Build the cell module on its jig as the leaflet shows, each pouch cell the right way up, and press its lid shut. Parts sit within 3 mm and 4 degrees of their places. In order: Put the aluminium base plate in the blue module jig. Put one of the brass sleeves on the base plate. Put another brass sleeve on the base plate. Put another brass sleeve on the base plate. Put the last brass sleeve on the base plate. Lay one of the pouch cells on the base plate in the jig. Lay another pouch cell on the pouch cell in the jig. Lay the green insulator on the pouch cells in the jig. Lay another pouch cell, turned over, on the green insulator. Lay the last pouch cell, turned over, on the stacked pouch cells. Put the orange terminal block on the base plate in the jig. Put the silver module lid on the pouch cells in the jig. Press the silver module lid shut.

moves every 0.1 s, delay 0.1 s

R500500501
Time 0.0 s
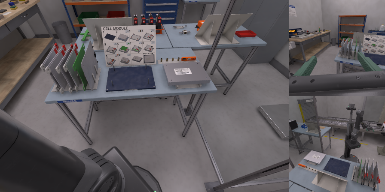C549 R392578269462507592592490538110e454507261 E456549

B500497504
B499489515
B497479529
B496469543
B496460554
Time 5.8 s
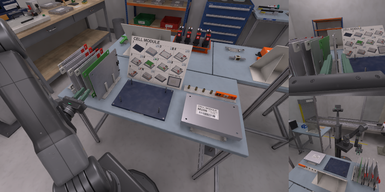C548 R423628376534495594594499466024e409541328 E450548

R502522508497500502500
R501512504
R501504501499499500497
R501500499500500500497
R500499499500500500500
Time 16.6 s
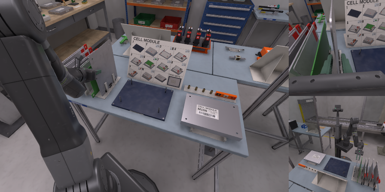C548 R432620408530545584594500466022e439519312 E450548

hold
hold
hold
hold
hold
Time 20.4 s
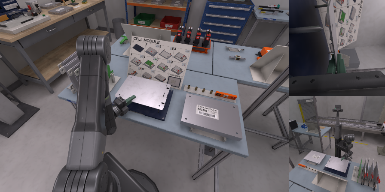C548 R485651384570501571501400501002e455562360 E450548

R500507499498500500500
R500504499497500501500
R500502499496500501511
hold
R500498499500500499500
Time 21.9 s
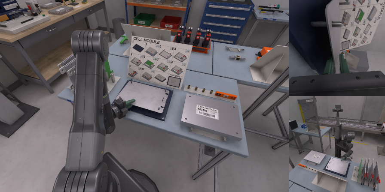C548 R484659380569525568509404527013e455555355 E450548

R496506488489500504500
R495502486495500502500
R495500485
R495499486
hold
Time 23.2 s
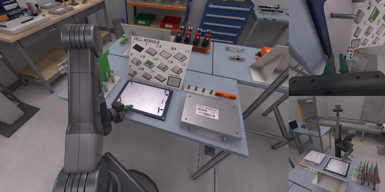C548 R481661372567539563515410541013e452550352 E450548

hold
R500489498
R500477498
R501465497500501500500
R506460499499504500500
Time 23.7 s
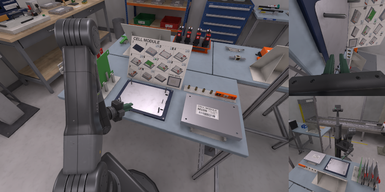C548 R481655371567539562514410541013e452544347 E450548

R522468505499512499500
R537482512499520499503
R545494516499524501500
R545501516500525503505
R545504515501525505500
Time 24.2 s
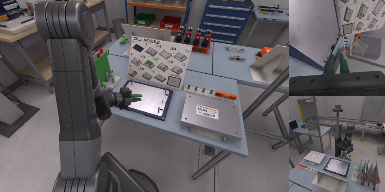C548 R498644377583541539527411536017e454531334 E450548

R543505515502525507500
R542504515504524509500
R540505516505522511503
R539505516506521512500
R539506516508521513500
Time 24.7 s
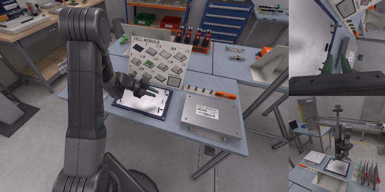C548 R520646386584554504553417514021e462536338 E450548

R538506517510519514500
R538506518511517514503
R537506519512516515500
R537505520513515515500
R537504521515513515500
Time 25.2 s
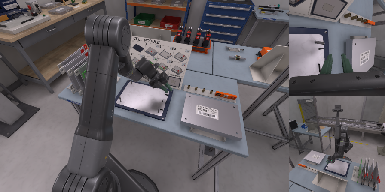C548 R541650397564576491573436477024e475541342 E450548

R538504522516512515503
R539504523517511515500
R539504524519509514500
R539504524520508513500
R538503524520507512503
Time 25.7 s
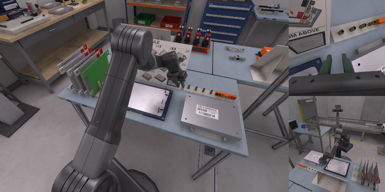C548 R562653410540591507579470446027e491548343 E450548

R534502522518505509500
R528501518515503507500
R520500513511502505500
R514499509508502503500
R506499504
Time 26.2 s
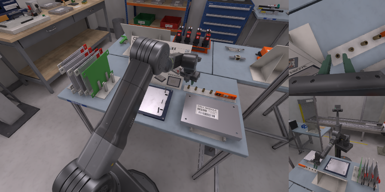C548 R577654420528591530576498435030e503557343 E450548

hold
hold
hold
hold
R499507499
R499514499501500500500
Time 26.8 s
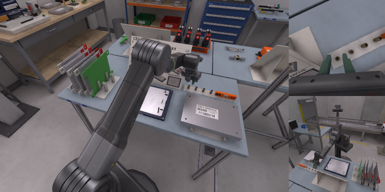C548 R578654420528591532576500435030e505558343 E450548

R499518499
R498519498
R498517498
R499512499
R499506499
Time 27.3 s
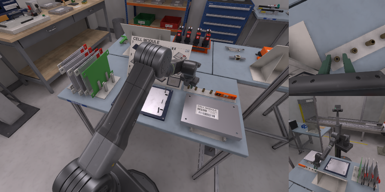C548 R578664420527591532576500435030e506562344 E450548

R499502499
hold
R499499500500500500470
hold
hold
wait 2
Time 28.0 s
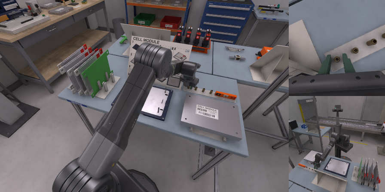C548 R578665420527591532576500435024e506563345 E450548

hold
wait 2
R499489500
R498478500
R493466499
R484461499
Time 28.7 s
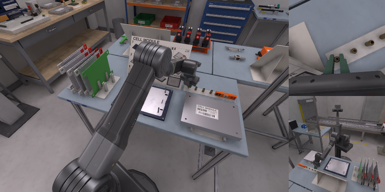C548 R578661420527591532576500435013e506560344 E450548

R469464500
R455472501499499500500
R446484503499498500500
R442493504500498500500
R440498505500498500500
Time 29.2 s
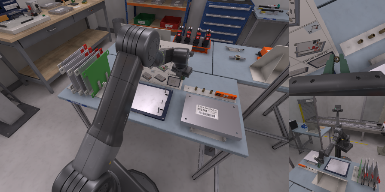C548 R560645421527591532577500436013e493546339 E450548

R440498505500498500500
R440498505500498501500
R440498504500498501500
R440498504500498500500
R440498505500498500500
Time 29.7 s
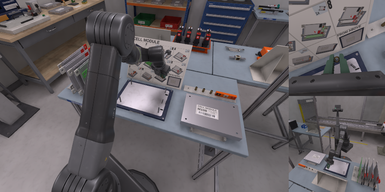C548 R527644424526591533579500439013e476537338 E450548

R440497505500498500500
R441498504500498500500
R441498504501498501500
R444499504501498501500
R452504505500498500500
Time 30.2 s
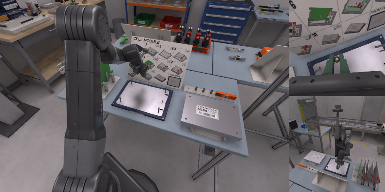C548 R495643426525590535581500442013e461534336 E450548

R462509505
R474512504
R484510503
R493506501
hold
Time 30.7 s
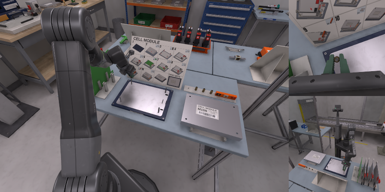C548 R477648429525590535582500443013e452536339 E450548

hold
hold
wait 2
R501498498
hold
hold
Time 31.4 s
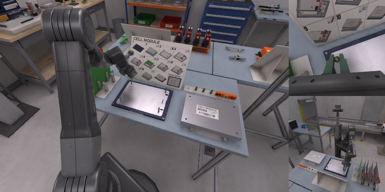C548 R477648429524590535582500443013e452536339 E450548

hold
R500505499
R500511498501499500500
R501514498
R501514499
R500518499
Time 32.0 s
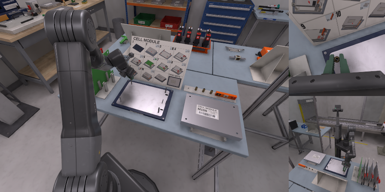C548 R477653429524590536583500444013e452538341 E450548

R500521499
R500519499
R500514498
R500507498
hold
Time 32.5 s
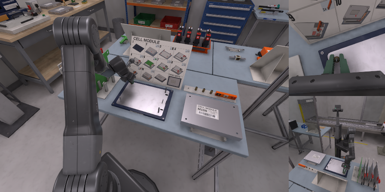C548 R477663429524590536583500444013e452543346 E450548

hold
R500499499500501500515
hold
hold
hold
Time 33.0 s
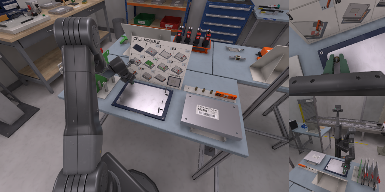C548 R477663429524590535582500443013e452543346 E450548

hold
hold
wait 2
R500489499
R500478499
R502466498
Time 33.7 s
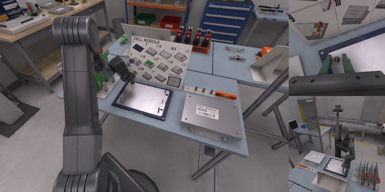C548 R477660429524590536582500443028e452543345 E450548

R507461498
R526467496500503500500
R546477493499506500500
R557486492499508500500
R559491491499508499500
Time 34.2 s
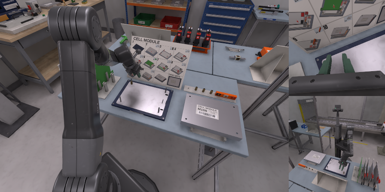C548 R491645428526591533579500439028e457535338 E450548

R559494491499508499500
R559496491499508500500
R559497492499508500500
R560499492499508499500
R559502492499507500500
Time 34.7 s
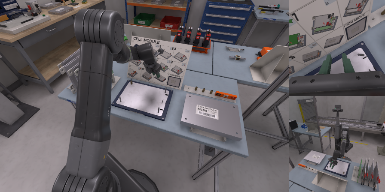C548 R523643424531591527569499427028e471537338 E450548

R559503491500507500500
R559504492500507500500
R558506492500506500500
R558508492500506499500
R557510492501506499500
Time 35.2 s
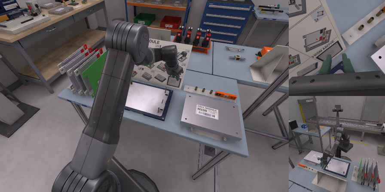C548 R555646420533592523559498419028e488545341 E450548

R556511493501505500500
R554512493501504500503
R547511493501504499500
R538510494501503499500
R526507496501502499500
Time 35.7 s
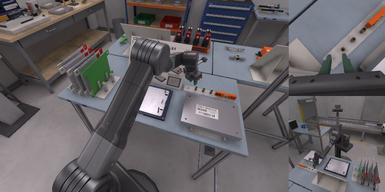C548 R584652416535591521552499415028e504558343 E450548

R518505498501501499500
R509501499
hold
hold
hold
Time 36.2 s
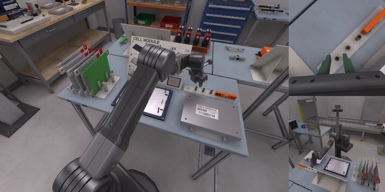C548 R591654416536591521551500414031e509563344 E450548

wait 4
R498499500
hold
R498499500
hold
hold
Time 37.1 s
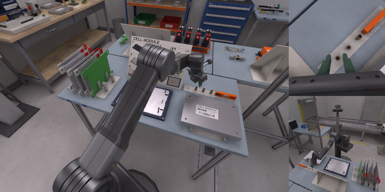C548 R590654416536591521551500414031e509563344 E450548

R499507499
R499514499
R499519499500501500500
R499518498
R499517498
R499512499
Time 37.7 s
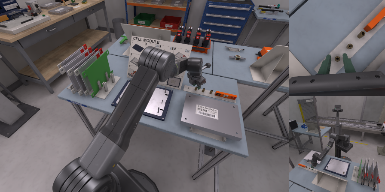C548 R590662416536591521550500414031e510567345 E450548

R499506499
hold
hold
R499499500500500500469
hold
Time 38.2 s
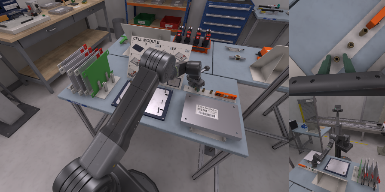C548 R590665415536591521550500414031e510568346 E450548

hold
hold
hold
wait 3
R499489500
R497477501
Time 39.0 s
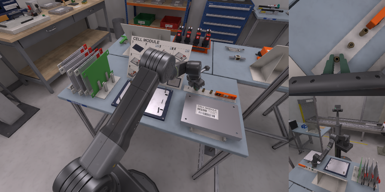C548 R590665415536591521550500414014e510568346 E450548

R492465500
R483460498500499500500
R468464494500498500500
R454473489500496500500
R445484487500495500500
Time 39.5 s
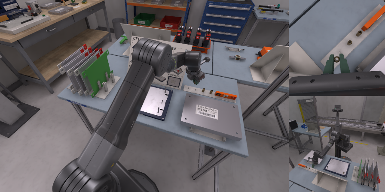C548 R583649415536591522551500414014e504555341 E450548

R442493486500494500500
R440499486500494500500
R440499485499494500500
R440498485499494501500
R440498485500493501500
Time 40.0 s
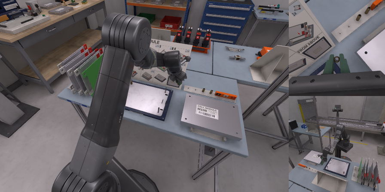C548 R552645407534590525560499420014e487537333 E450548

R440498485500493500500
R440499485500494500500
R440499485500494500500
R441498485500494501500
R441498485500494501500
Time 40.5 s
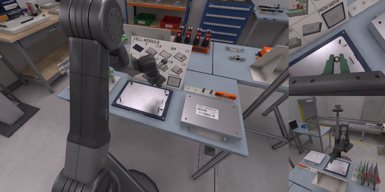C548 R520644399531590529570499428014e471526325 E450548

R440499485500494500500
R440499484500493500500
R440498485500493501500
R441498485500494501500
R443500486500494501500
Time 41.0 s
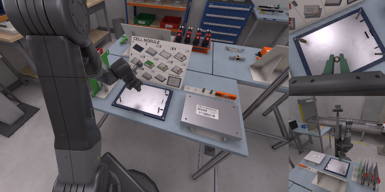C548 R487643391527590533578499437014e457520316 E450548

R451505490500495500500
R461509496500497500500
R473512500
R483512502500499501500
R492507501
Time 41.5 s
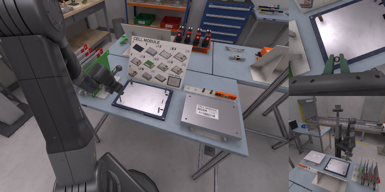C548 R464646388525590535582499443014e447519315 E450548

hold
hold
hold
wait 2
R501500499
hold
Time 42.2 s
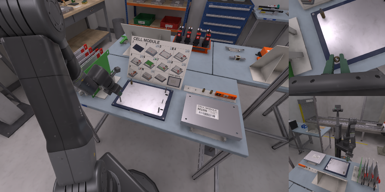C548 R462648388524591535582500443014e447520316 E450548

hold
hold
R500504499
R501510498
R500514498
R500515499
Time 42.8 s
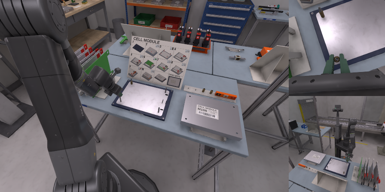C548 R462651388524591535582500443014e447521318 E450548

R500518499
R500521499
R500519499
R500514499
R500507499
